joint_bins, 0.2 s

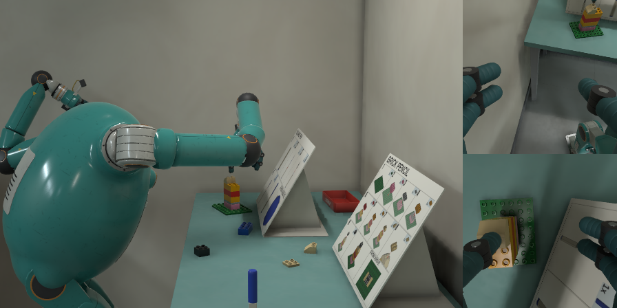R joints 108 17 -46 74 74 -96 70, 527 145 142, 5 30 -95, 100 5 7, 72, tips 0 -45 146, 12 44 146, -12 44 147. L joints -36 22 129 135 -35 96 -108, 88 410 305, 80 -15 -58, -18 -98 0, 72, tips 0 45 145, 12 -44 147, -12 -44 147. Torso joints 379. Base. Camera -225 -1792 548, 34 93 -17, 94 -34 -1

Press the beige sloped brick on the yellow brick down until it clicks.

136 123 119 120 123 117 131 146 128 128 128 128 128 128 128 128 128 128 128 128 128 128 128 128 146 128 128 128 128 128 128 128 128 128 128 128 128 128
